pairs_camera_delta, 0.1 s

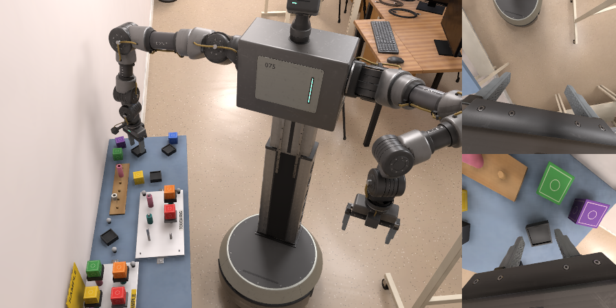R -421 -35 1919, -2 72 69, -74 -48 48, 62. L 380 219 1202, -2 72 70, 93 27 -26, 110. Base. Camera 1359, 2 -72 -70

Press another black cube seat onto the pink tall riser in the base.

R: position x=+0 y=+9 z=+10 rotation rx=+0.0 ry=+0.0 rz=+0.0 | L: position x=+0 y=+0 z=+0 | base forward=+0 left=+0 turn_left=+0.0
